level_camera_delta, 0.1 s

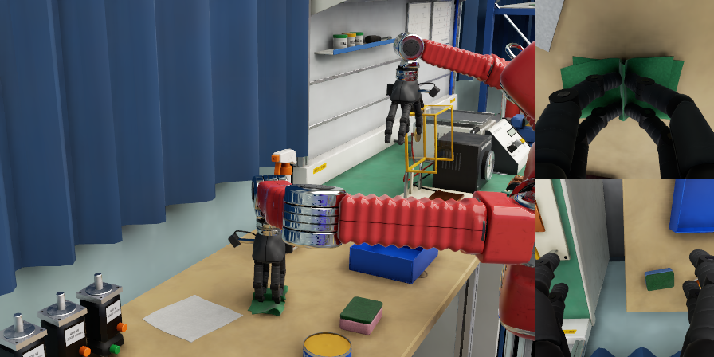R 371 390 1758, 0 100 0, -52 0 -86, 126, tips 18 -74 147, 18 74 147, -18 74 147, -18 -74 147. L 3 650 1311, 0 100 0, 20 0 98, 1, tips 18 6 148, 18 -11 147, -18 -9 147, -18 7 147. Camera 1517, 0 28 96, 100 0 0

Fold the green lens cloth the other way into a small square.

R499500500 L499490500504499499499t500492497i500510497m500509496r500491496
